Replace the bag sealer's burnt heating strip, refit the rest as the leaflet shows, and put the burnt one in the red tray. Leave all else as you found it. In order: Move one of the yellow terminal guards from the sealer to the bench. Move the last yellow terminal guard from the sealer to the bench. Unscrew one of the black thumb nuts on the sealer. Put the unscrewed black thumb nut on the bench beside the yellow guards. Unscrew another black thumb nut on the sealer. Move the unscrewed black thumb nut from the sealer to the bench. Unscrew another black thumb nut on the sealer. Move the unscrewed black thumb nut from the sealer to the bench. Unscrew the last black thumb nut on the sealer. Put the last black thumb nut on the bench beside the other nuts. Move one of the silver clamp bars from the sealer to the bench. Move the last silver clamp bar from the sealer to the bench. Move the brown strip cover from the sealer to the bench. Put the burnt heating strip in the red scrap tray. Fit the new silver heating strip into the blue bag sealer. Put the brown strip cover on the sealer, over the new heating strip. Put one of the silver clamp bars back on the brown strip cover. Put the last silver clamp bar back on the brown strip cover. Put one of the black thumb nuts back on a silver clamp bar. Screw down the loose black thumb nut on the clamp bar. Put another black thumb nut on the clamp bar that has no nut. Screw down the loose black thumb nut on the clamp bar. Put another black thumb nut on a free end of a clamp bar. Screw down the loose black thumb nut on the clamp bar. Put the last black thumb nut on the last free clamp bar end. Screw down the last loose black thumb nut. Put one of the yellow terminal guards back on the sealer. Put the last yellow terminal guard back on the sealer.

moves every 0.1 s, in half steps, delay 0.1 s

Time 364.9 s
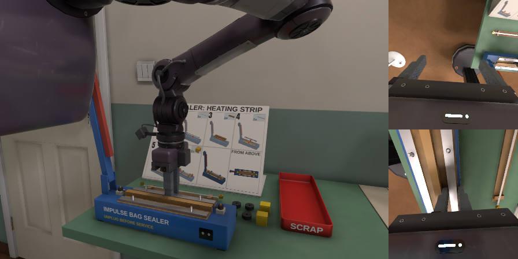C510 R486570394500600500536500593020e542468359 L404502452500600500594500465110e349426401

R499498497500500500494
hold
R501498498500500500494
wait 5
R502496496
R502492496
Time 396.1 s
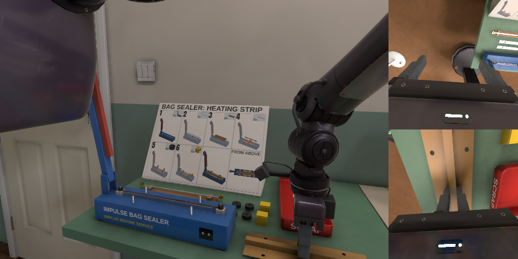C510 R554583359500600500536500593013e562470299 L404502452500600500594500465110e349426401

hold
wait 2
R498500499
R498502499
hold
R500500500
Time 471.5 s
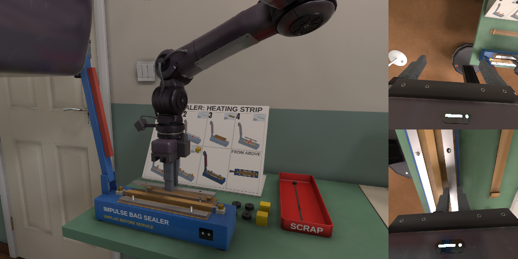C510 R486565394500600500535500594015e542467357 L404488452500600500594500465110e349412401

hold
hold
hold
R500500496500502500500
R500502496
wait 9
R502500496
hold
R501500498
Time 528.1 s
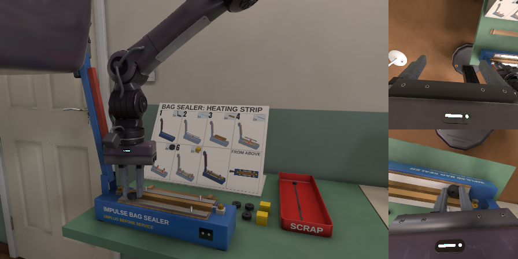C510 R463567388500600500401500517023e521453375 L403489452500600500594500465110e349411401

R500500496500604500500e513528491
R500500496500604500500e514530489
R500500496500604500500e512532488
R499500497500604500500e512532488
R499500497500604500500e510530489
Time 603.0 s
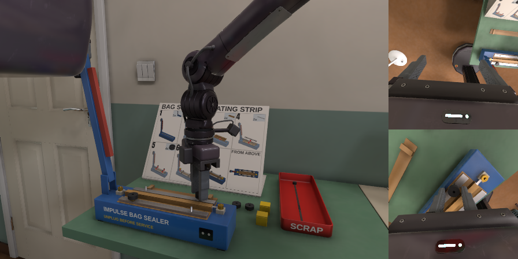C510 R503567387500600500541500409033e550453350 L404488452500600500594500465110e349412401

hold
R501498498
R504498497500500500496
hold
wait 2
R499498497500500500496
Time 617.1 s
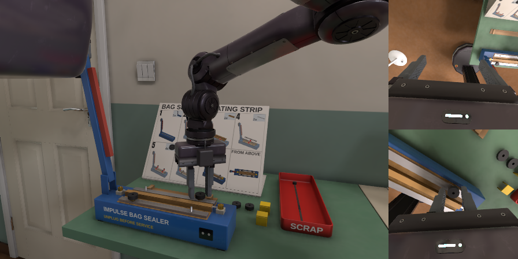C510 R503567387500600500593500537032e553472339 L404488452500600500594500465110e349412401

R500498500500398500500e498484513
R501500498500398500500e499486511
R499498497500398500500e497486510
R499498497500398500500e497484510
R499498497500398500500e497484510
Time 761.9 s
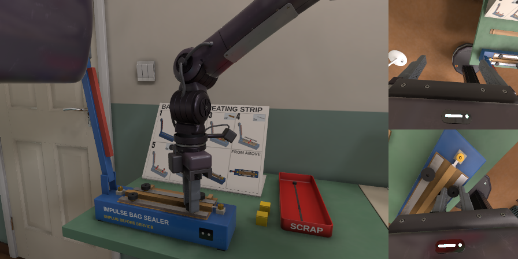C510 R498567373501600500536500407024e552455346 L404488452500600500594500465110e350413401

R499498497500552500500
R499498497500562500500
R499498497500564500500
R498498499500566500500
R498498499500566500500
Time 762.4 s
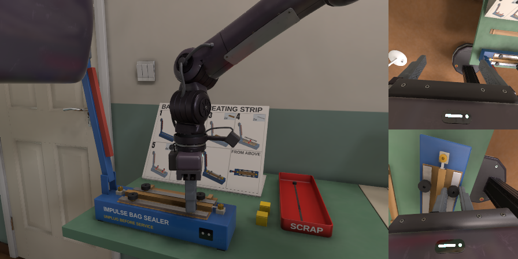C510 R498567374500600500487500401024e553458344 L404488452500600500594500465110e350413401

R499498497500566500500e502506496
R499498497502566501500e500506496
R499498497500566500500
R499498497500566500500
R499498497500568500500
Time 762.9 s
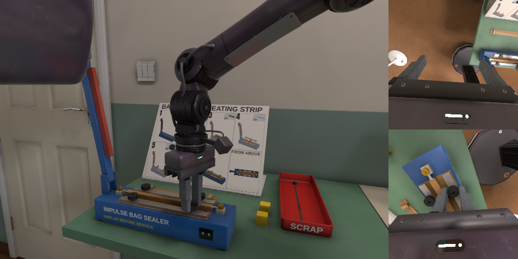C510 R498567374500600500434500425024e554461342 L404489452500600500594500465110e350414400

R499498497500568500500
R499498497500566500500
R499498497500566500500
R499498497500566500500e498504499
R499498497500566500500
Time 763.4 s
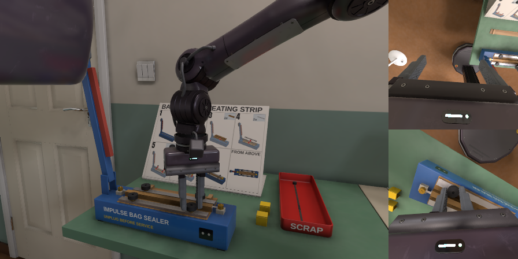C510 R498567374500600499402500480024e555464340 L404488452500600500594500465110e350414400

R499498497500566500500
R499498497500566500500
R499498497500568500500
R499498497500568500500
R499498497500566500500
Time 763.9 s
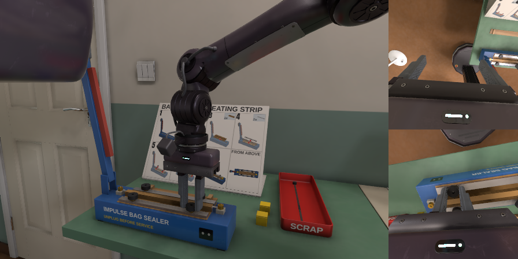C510 R498567374499600500413500549024e555466338 L404488452500600500594500465110e350413401

R499498497500566500500e496504503
R498498499500566500500
R498498499500566500500
R498498499500566500500
R499498497500566500500
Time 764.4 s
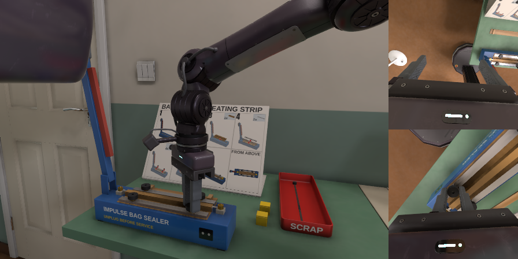C510 R498567374499600500454500589024e555469337 L404488452500600500594500465110e350413401

R499498497500568500500
R499498497500568500500
R499498497500566500500e498502504
R499498497500566500500e498502504
R499498497500566500500e498506499
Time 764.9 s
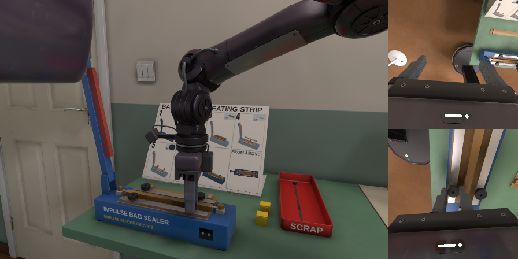C510 R498567374500600500517500599024e555471335 L404488452500600500594500465110e350413401

R498498499500566500500
R498498499500566500500
R498498499500568500500
R498498499500566500500
R498498499500566500500
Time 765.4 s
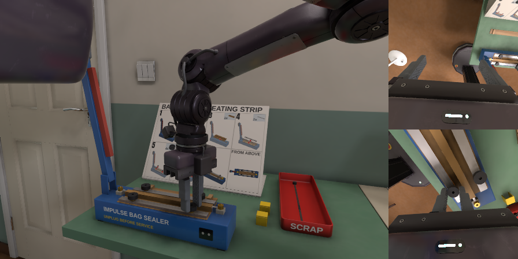C510 R498567374500600500577500563024e555473334 L404488452500600500594500465110e350413401

R498498499500566500500
R498498499500566500500e498502499
R498498499500566500500
R498498499500556500500
R498498499502542501500
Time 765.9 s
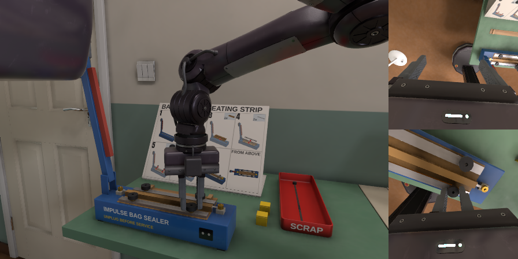C510 R498567374500600500599500511024e555475333 L404488452500600500594500465110e350413401

R498498499502524501500
hold
hold
R498498499500500500515
R498498499500500500508
hold
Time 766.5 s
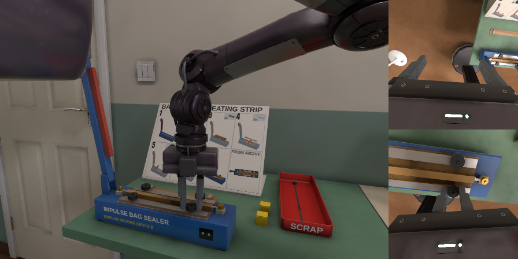C510 R498567374500600500599500484024e555476333 L404488452500600500594500465110e350413401

hold
R499498497500498500495
R502498496500498500494
R502500496500496500500
R499500497500474500500
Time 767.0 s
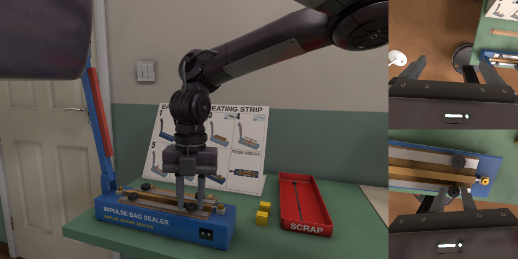C510 R498567374500600500599500485032e555475333 L404488452500600500594500465110e350413401

R499500497500446500500
R498498499500422500500e502488510
R499498497500404500500e501484512
R500498500500396500500e500488509
R499498497500396500500e500490509
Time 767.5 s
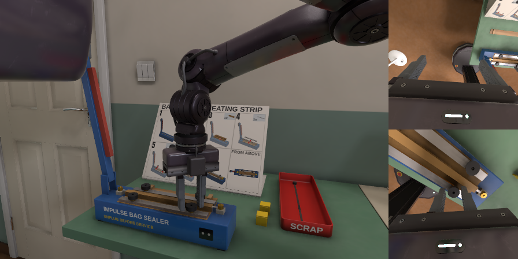C510 R498567374500600500595500532032e555473334 L404488452500600500594500465110e350413401

R499498497500396500500e502488510
R499498497500398500500e500488509
R501498498500398500500e500488509
R501498498500398500500e500488509
R499500497500414500500e498492508
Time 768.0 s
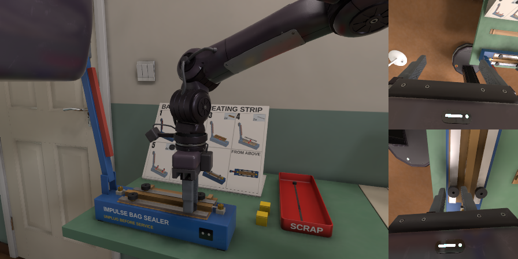C510 R498567374500600500514500599032e555470336 L404488452500600500594500465110e350413401

R500498500502434501500e499492506
R501500498500464500500
R501498498500490500500
R499498497
hold
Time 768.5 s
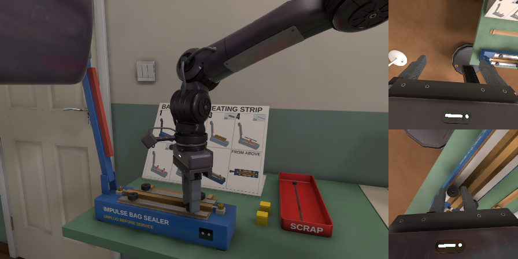C510 R498567374500600500464500593032e555468337 L404488452500600500594500465110e350414400

hold
hold
R501502498
R504504497500500500468
hold
hold
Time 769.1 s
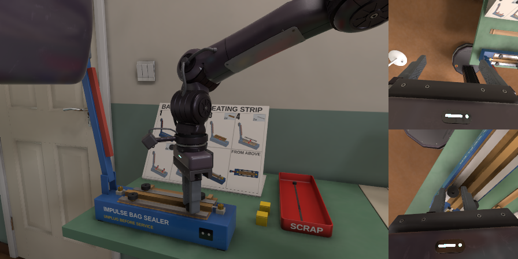C510 R498567374499600500464500593032e555469337 L404488452500600500594500465110e350414401

hold
hold
hold
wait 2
R501498498500504500500
R501498498500510500500
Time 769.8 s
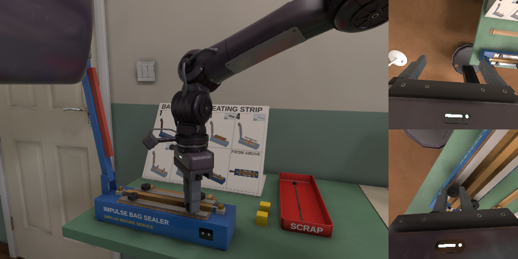C510 R498567374499600500464500593023e555469337 L404488452500600500594500465110e350414401

R501498498500514500500
R501498498500516500500
R501498498501514498500
R499498497501514498500
R499498497500514500500
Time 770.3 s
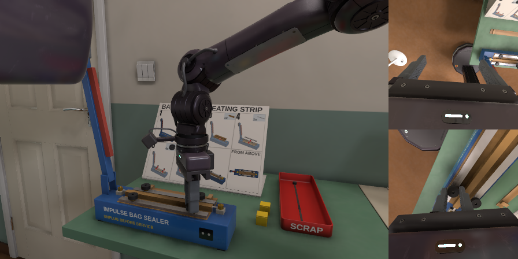C510 R498567374500600500476500597023e555469336 L404488452500600500594500465110e350414400

R499498497500514500500
R499498497500514500500
R499498497500514500500
R499498497500514500500
R499498497500514500500
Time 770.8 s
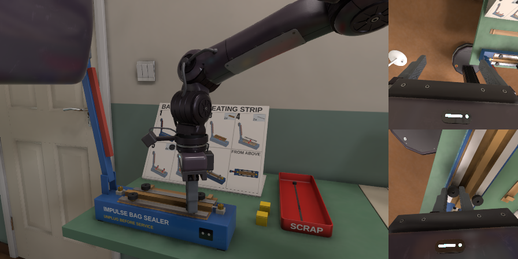C510 R498567374500600500489500599023e555470336 L404488452500600500594500465110e350414401

R499498497500510500500
R501498498500506500500
R501498498500506500500
R501498498500506500500
R501498498500504500500
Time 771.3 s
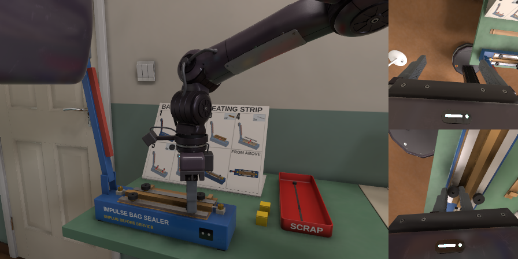C510 R498567374500600500497500600023e555470336 L404488452500600500594500465110e350414400

R499498497500506500500
R499498497500510500500
R501498498500512500500
R501498498500512500500
R501498498500512500500
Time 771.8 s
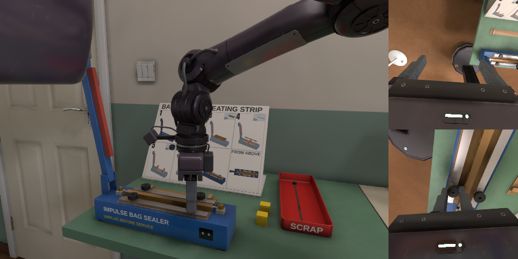C510 R498567374500600500506500600022e555471336 L404488452500600500594500465110e350414401

R499498497500514500500
R499498497500514500500
R499498497500514500500
R499498497500514500500
R499498497500510500500
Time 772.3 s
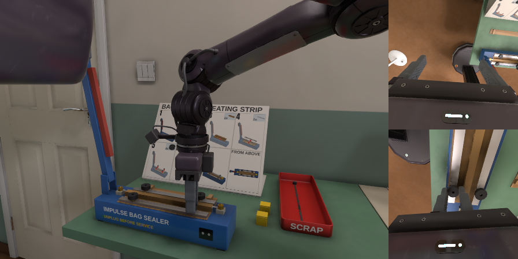C510 R498567374500600500518500598022e555471335 L404488452500600500594500465110e350414401

R499498497500508500500
R498498499500506500500
R498498499500506500500
R498498499500506500500
R500498500500506500500
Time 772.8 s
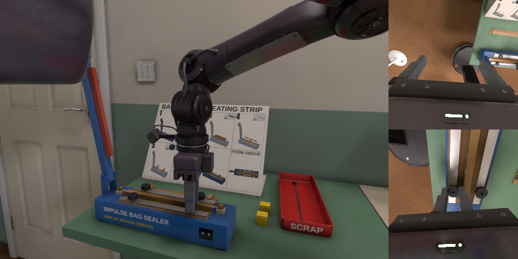C510 R498567374500600500523500597022e555471335 L404488452500600500594500465110e350414401

R501498498500506500500
R501498498500506500500
R501498498500506500500
R500498500500506500500
R500498500500506500500
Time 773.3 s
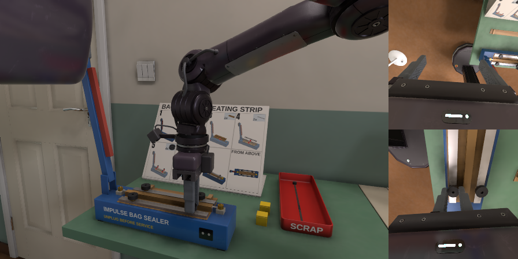C510 R498567374500600500528500596022e555472335 L404488452500600500594500465110e350414401

R500498500500506500500
R501498498500506500500
R501498498500506500500
R500498500500506500500
R500498500500506500500
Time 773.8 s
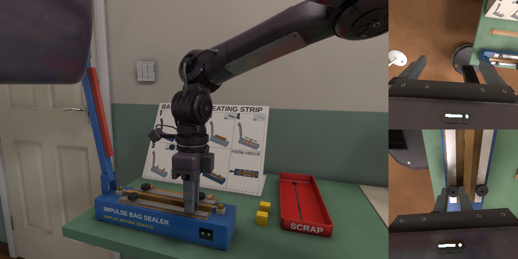C510 R498567374499600500531500595022e555472335 L404488452500600500594500465110e350414401

R500498500500506500500
R500498500500506500500
R498498499501506498500
R498498499501508498500
hold
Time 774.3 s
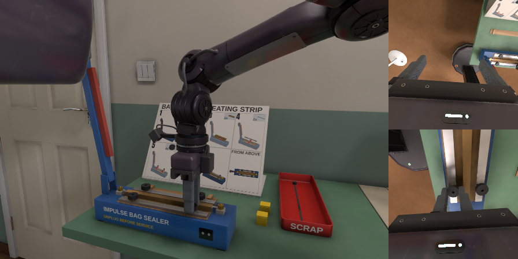C510 R498567374500600500535500594022e555472335 L404488452500600500594500465110e350414401

R498498499502506501500
R498498499502506501500e499494502
R498498499500508500500
R498498499500510500500
R500498500500512500500
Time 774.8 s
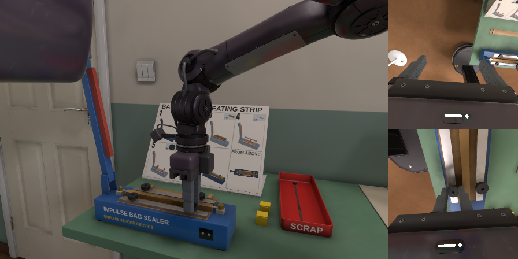C510 R498567374500600500540500592022e555471335 L404488452500600500594500465110e350413401

R500498500500512500500
R500498500500510500500
R499498497500500500500
hold
hold
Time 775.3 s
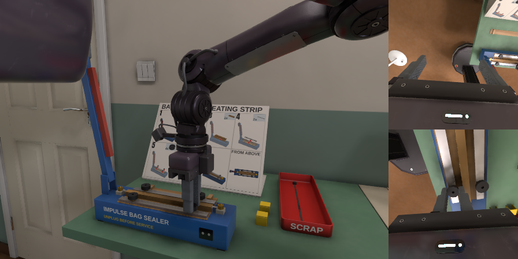C510 R498567374500600500545500589022e555472335 L404488452500600500594500465110e350413401

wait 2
R498498499500502500500
R498498499500506500500
R498498499500510500500
R498498499500510500500
hold
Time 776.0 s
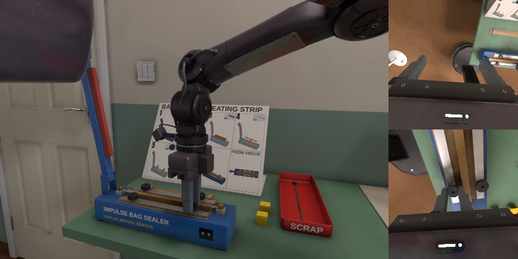C510 R498567374500600500548500588022e555472335 L404488452500600500594500465110e350413401

R498498499500504500500
hold
hold
hold
R499498497500502500515
R499498497500502500512
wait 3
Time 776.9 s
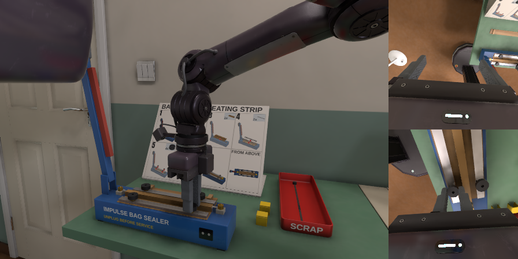C510 R498567374500600500549500587022e555472335 L404488452500600500594500465110e350413401

hold
R501500498
hold
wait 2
R499496497
R499492497
